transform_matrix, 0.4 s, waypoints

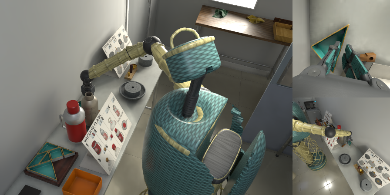R 839 -251 62, 0 0 -100, -98 -21 0, 18. Base. Camera -134 685 1388, 35 -64 -69, -83 -55 9
matrix: 0.211 -0.977 0.004 0.839 -0.977 -0.211 0.003 -0.251 -0.002 -0.004 -1.000 0.062; gripper: 0.018
base: 0.000 0.000 0.000

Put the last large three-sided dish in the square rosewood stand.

matrix: 0.211 -0.977 0.003 0.839 -0.977 -0.211 0.003 -0.251 -0.002 -0.004 -1.000 0.034
